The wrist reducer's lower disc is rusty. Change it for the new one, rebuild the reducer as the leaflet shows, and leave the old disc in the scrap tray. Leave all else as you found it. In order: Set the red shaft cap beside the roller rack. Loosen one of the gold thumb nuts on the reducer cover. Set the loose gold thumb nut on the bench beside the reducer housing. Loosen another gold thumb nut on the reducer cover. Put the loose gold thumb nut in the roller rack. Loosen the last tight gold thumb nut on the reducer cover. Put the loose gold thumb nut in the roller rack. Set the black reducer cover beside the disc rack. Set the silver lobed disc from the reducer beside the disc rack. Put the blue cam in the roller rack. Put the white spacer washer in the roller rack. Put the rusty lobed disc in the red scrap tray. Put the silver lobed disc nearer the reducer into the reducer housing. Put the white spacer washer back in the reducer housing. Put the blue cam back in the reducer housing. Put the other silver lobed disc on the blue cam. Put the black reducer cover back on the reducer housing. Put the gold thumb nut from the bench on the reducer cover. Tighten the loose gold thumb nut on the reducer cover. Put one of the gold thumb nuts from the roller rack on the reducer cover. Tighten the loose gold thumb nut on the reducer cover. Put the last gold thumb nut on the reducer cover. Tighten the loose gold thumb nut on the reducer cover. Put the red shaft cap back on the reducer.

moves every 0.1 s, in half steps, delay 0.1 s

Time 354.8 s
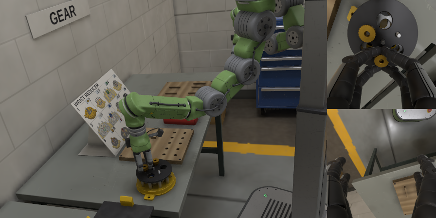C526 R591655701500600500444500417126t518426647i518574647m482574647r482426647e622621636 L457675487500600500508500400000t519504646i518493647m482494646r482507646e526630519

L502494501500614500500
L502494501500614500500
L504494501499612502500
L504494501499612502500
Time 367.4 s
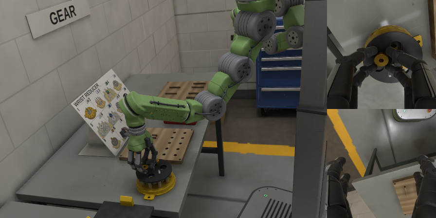C526 R591655701500600500444500417126t518426647i518574647m482574647r482426647e622621636 L457674487499600499564501577014t518515647i518485646m482485646r482515646e524636519

hold
Lt500495500i500505500m500504500r500495500
Lt500495500i500505500m500504500r500495500
L504498501502500499500t501500500i500505500m500504500r500495500
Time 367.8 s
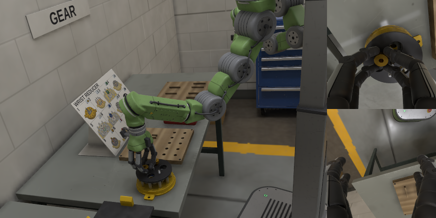C526 R591655701500600500444500417126t518426647i518574647m482574647r482426647e622621636 L457674487499600500564501577005t518510647i518489647m482488646r482511647e524636519

Lt500501500i500505500m500500501r500495500
L502498501500526500500t500498499i500503499m500502499r500498499
L502500501499572502500t500492497i500509496m500508496r500493496
L504500501499602502500t500488496i500514493m500514494r500487493
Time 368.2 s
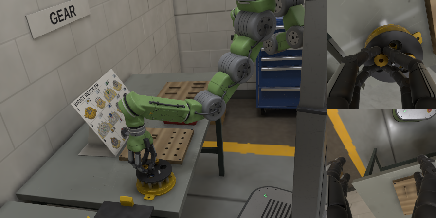C526 R591655701500600500444500417126t518426647i518574647m482574647r482426647e622621636 L457675487500600500581500558000t519508646i518492647m482490646r482508647e524635518

L504498501500610500500t500489495i500515492m500514493r500485492
L502496501500612500500t500490495i500516492m500515493r500485493
L502496501500612500500
L504496501499612502500i500516492r500485493
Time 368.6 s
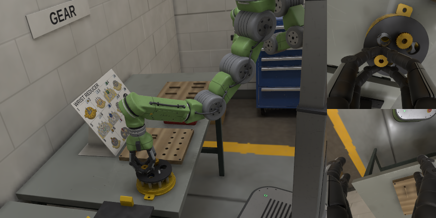C526 R591655701500600500444500417126t518426647i518574647m482574647r482426647e622621636 L457675487500600501599500488000t519504645i518493646m482493645r482506645e524635518

L503496503499614502500
L503496503498612499500t499491496
L503496503498612499500
L503496503500612500500
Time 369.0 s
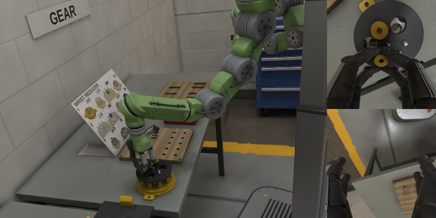C526 R591655701500600500444500417126t518426647i518574647m482574647r482426647e622621636 L457675487500600500546500411000t519504645i518493646m482493645r482506646e525633519

L504496501500612500500
L504496501500612500500
L503496503500612500500
L504496501500612500500
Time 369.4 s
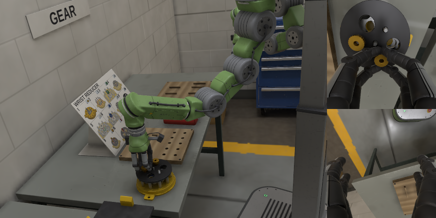C526 R591655701500600500444500417126t518426647i518574647m482574647r482426647e622621636 L457675487500600500463500407000t519505646i518493646m482494645r482506646e525632519

L504496501499612502500
L504496501499612502500
L504496501500612500500
L504496501500612500500
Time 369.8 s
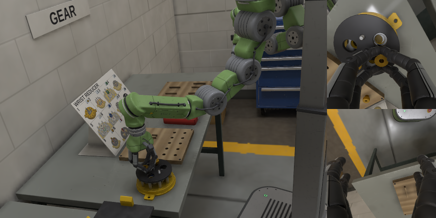C526 R591655701500600500444500417126t518426647i518574647m482574647r482426647e622621636 L457675487500600500410500457000t519504646i518493646m482494645r482506646e526630519

L504496501500612500500
L504496501500612500500e502494501
L504496501500612500500
L504496501499612502500
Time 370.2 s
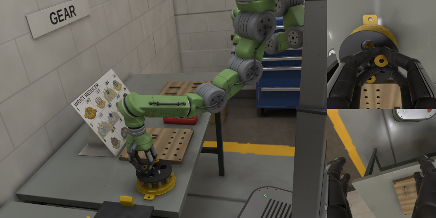C526 R591655701500600500444500417126t518426647i518574647m482574647r482426647e622621636 L457675487500600500413500550000t519504646i518493646m482494645r482506646e526628519

L504496501499612502500
L504496501500612500500
L504496501500612500500
L504496501500586500500
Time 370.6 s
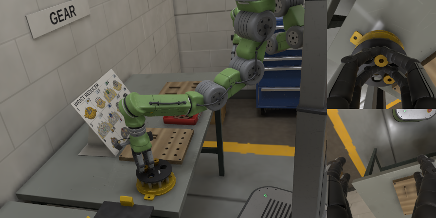C526 R591655701500600500444500417126t518426647i518574647m482574647r482426647e622621636 L457675487500600500471500596000t519504646i518493646m482494645r482506646e527626520

L504496501500540500500
L504496501500510500500
hold
hold
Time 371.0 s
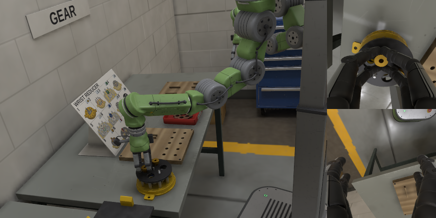C526 R591655701500600500444500417126t518426647i518574647m482574647r482426647e622621636 L457675487500600500499500600000t519504646i518493646m482494645r482506646e527624520

Lt499493496i500514493m500511495r500487494
L504492501500492500500t499500498i500506496m500503498r500496497
L504486501500452500500t499508501i500496500m500495501r500505500
L504480501500410500500t499510501i500493500m500492501r500509501
L504480501500392500500t499509501i500491501m500492501r500510501
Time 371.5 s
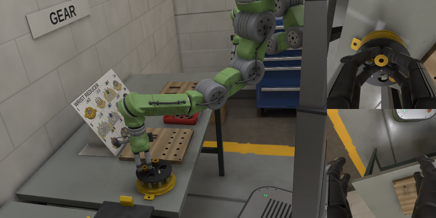C526 R591655701500600500444500417126t518426647i518574647m482574647r482426647e622621636 L457674487500600500475500597002t519509646i518491646m482491646r482508645e527624520

L504490501500388500500i500493501m500494501r500508501
L504498501500388500500t500501500i500497500m500498500r500503500
L500498500500388500500i500500501r500500501
L500500500500390500500i500501500r500499500
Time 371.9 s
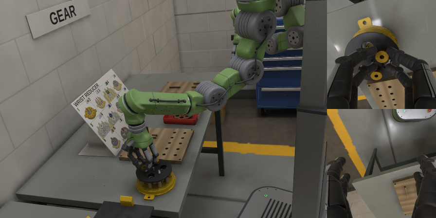C526 R591655701500600500444500417126t518426647i518574647m482574647r482426647e622621636 L458672487500600500406500535016t518515646i518484647m482485646r482516647e526627519

L502498501500390500500r500499500
L504498501500388500500
L504498501500388500500
L504498501500390500500
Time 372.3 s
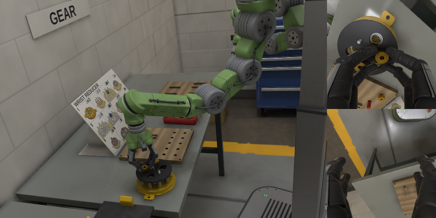C526 R591655701500600500444500417126t518426647i518574647m482574647r482426647e622621636 L458672487500600500407500462015t518515646i518485647m482485646r482516647e525629519

L502498501500390500500
L500498500500390500500
L502498501500390500500
L504498501500390500500
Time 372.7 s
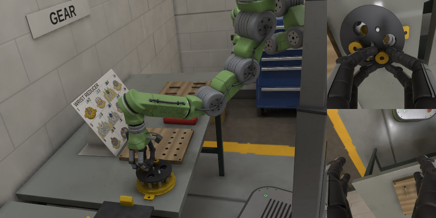C526 R591655701500600500444500417126t518426647i518574647m482574647r482426647e622621636 L457672487500600500477500403015t518515646i518485647m482485646r482515647e525632519

L504498501500388500500
L502496499500388500500
L502496501502390501500
L502498501500390500500
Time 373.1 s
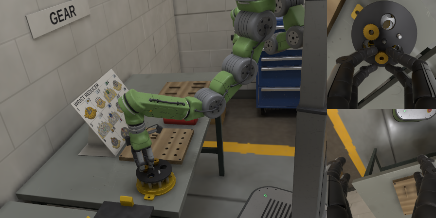C526 R591655701500600500444500417126t518426647i518574647m482574647r482426647e622621636 L458672487500600500549500413015t518515646i518485647m482485646r482515647e524633518

L502500501500388500500
L502498501500388500500
L504498499500390500500
L504498501500390500500
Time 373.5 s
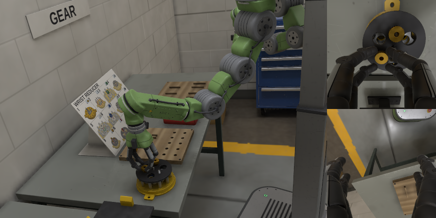C526 R591655701500600500444500417126t518426647i518574647m482574647r482426647e622621636 L457672487500600500599500490015t518515646i518485647m482485646r482515647e524634518

L504498501500390500500
L502506501500390500500
L502514501499398502500
L504510501499436502500
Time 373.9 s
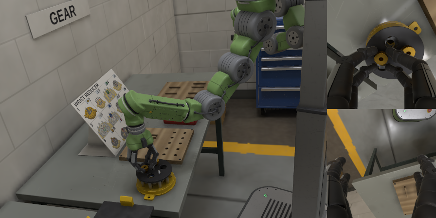C526 R591655701500600500444500417126t518426647i518574647m482574647r482426647e622621636 L457674487500600500575500566014t518515646i518485647m482485646r482515647e524636518

L504502501
hold
L502498501500500500500
hold
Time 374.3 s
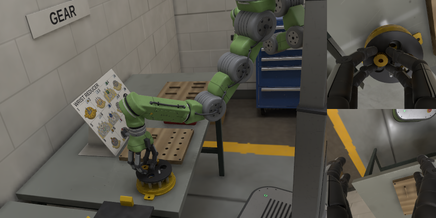C526 R591655701500600500444500417126t518426647i518574647m482574647r482426647e622621636 L458675487500600500568500573014t518515646i518485647m482485646r482515647e524636518

hold
Lt500498500i500503500m500502500r500497500
Lt500496500i500505500m500504500r500495500
Lt500496500i500505500r500495500
Lt500496500i500505500m500504500r500495500
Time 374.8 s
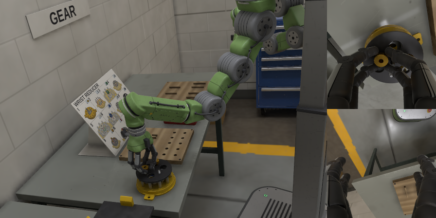C526 R591655701500600500444500417126t518426647i518574647m482574647r482426647e622621636 L457675487500600500568500573007t518512646i518488647m482488646r482512647e524636518

Lt500496500i500505500m500504500r500495500
Lt500496500i500506500m500504500r500495500
L504498501t501500500i500502499m500501500r500499499
Lt500496498i500507496m500506497r500493496
Lt500492496i500513493m500513494r500487493
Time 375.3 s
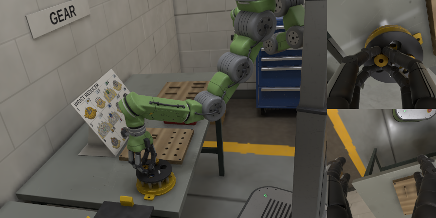C526 R591655701500600500444500417126t518426647i518574647m482574647r482426647e622621636 L457675487500600500568500573003t519509647i518491648m482489647r482509647e524636518

Lt500490495i500518491m500516492r500483492
Lr500485493
Lt500492496r500485493
Lm500513494
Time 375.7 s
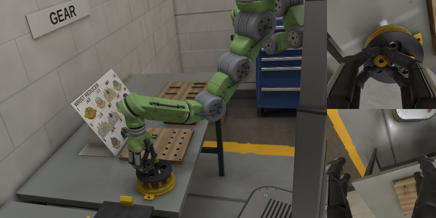C526 R591655701500600500444500417126t518426647i518574647m482574647r482426647e622621636 L457675487500600500568500573000t519506645i518493646m482493645r482506645e524636518

hold
L504496501500508500500
L504496501500548500500
L504496501500590500500
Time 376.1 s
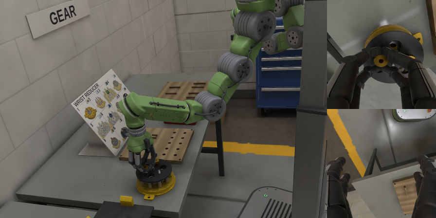C526 R591655701500600500444500417126t518426647i518574647m482574647r482426647e622621636 L458675487500600500570500571000t519505645i518493646m482493645r482506645e524636518

L504496501500608500500
L504496501500610500500
L504496501500610500500
L502496501500610500500
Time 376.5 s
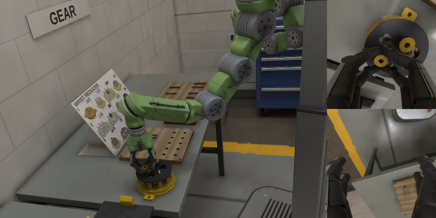C526 R591655701500600500444500417126t518426647i518574647m482574647r482426647e622621636 L458675487500600500600500494000t519505645i518493646m482493645r482506645e524635518

L504496501500612500500
L504496501500612500500
L503496503502610501500
L503496503500612500500
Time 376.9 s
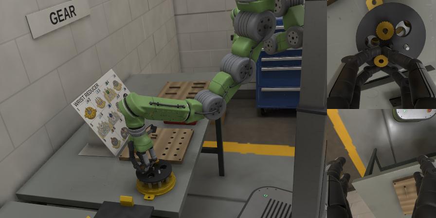C526 R591655701500600500444500417126t518426647i518574647m482574647r482426647e622621636 L457675487500600500561500421000t519505645i518494646m482493645r482506645e525634518

L504496501499612502500
L504496501499610502500
L504496501500610500500e500498500
L504496501500612500500
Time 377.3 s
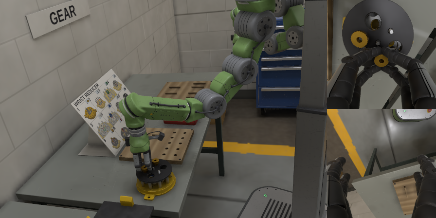C526 R591655701500600500444500417126t518426647i518574647m482574647r482426647e622621636 L457675487500600500481500402000t519506645i518494646m482493645r482506645e525633519

L504496501500612500500
L504496501500610500500
L504496501499610502500
L504496501499610502500
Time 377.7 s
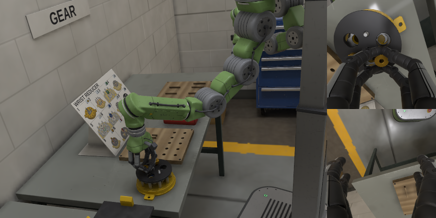C526 R591655701500600500444500417126t518426647i518574647m482574647r482426647e622621636 L457675487500600500419501441000t519506645i518494646m482494645r482506645e525632519

L504496501500610500500
L504496501500612500500
L504496501499612502500
L504496501499612502500e503496503
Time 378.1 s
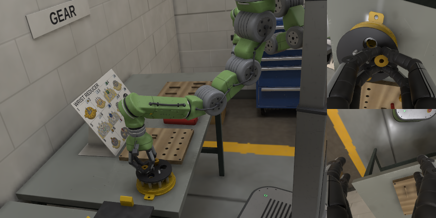C526 R591655701500600500444500417126t518426647i518574647m482574647r482426647e622621636 L457675487500600500405500532000t519506645i518494646m482494645r482506645e526629519

L504496501500610500500
L504496501500610500500
L504496501500610500500
L504496501500604500500
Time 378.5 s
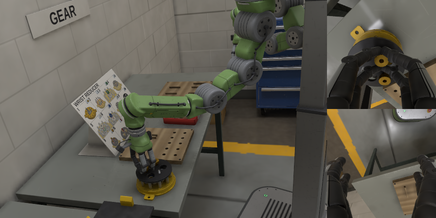C526 R591655701500600500444500417126t518426647i518574647m482574647r482426647e622621636 L457675487500600500451500587000t519506645i518494646m482494645r482506645e526628519

L504496501499564502500
L504496501499522502500
hold
hold
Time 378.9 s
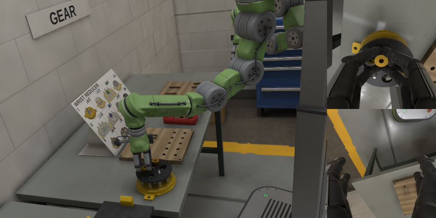C526 R591655701500600500444500417126t518426647i518574647m482574647r482426647e622621636 L457675487500600500500500600000t519505645i518494646m482494645r482506645e527627519

L504494501i500515493r500486493
L504492501500490500500t499497498i500510495m500508496r500491495
L504484501500452500500t499504501i500499499m500499500r500501500
L504478501500410500500t499509502i500492501m500492502r500508501
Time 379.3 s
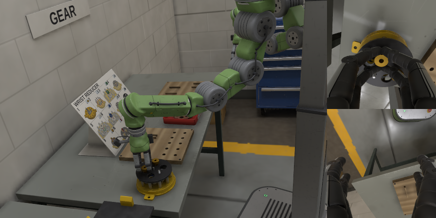C526 R591655701500600500444500417126t518426647i518574647m482574647r482426647e622621636 L457675487500600500492500600000t519506645i518494646m482493645r482506645e526627519

L504478501500392500500t500509502i500491501m500492502r500510502
L504488501500390500500t500507501i500491501m500492501r500509501
L504498501500390500500t500502500i500496500m500496500r500505500
L502500501500390500500i500499500m500499500r500501500
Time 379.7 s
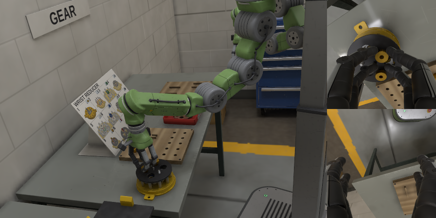C526 R592655701500600500444500417126t518426647i518574647m482574647r482426647e622621636 L458672487500600500416500555016t519516647i518484647m482484647r482516647e525628519

L500500500500390500500i500501500
L500498500500390500500r500499500
L504498501500390500500
L504498501500390500500
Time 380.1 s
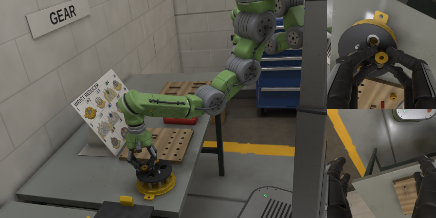C526 R591655701500600500444500417126t518426647i518574647m482574647r482426647e622621636 L457673487500600500403500474015t518515647i518485647m482485647r482515647e525631519

L504498501500388500500
L502498501500388500500
L502498501500390500500
L502498499501390498500
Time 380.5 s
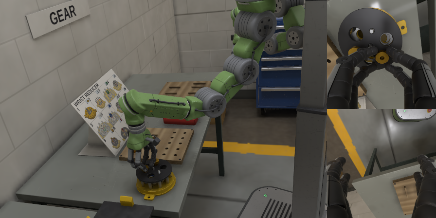C526 R591655701500600500444500417126t518426647i518574647m482574647r482426647e622621636 L458673487500600500456500410015t518515647i518485647m482485647r482515647e525633519

L502498501500390500500
L504498501500390500500
L504496501500390500500
L502498499500390500500
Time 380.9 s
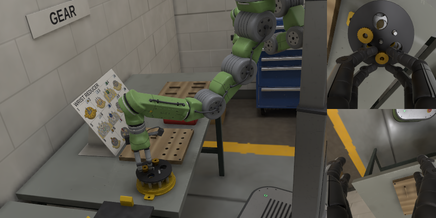C526 R591655701500600500444500417126t518426647i518574647m482574647r482426647e622621636 L458673487500600500538500408015t518515647i518485647m482485647r482515647e524634518

L502498501500390500500
L502498501500390500500
L502498501500392500500
L504498501500390500500
